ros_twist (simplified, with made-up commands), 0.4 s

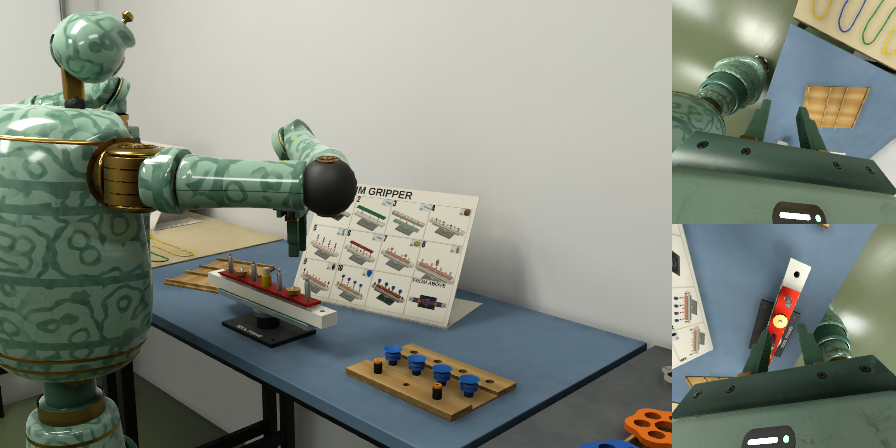R 395 -222 204, 1 1 -100, -81 -58 -1, 37. L 283 345 289, -1 -1 -100, 98 18 -1, 37. Base. Camera -466 -1358 586, 63 74 -23, 76 -65 -1

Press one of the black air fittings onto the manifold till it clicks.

right_twist: {linear: {x: 0.004, y: -0.241, z: -0.008}, angular: {x: 0.00, y: 0.00, z: -0.49}}
right_gripper: {position: 0.037}
left_twist: {linear: {x: 0.000, y: 0.000, z: 0.000}, angular: {x: 0.00, y: 0.00, z: 0.00}}
left_gripper: {position: 0.037}
cmd_vel: {linear: {x: 0.000, y: 0.000}, angular: {z: 0.000}}
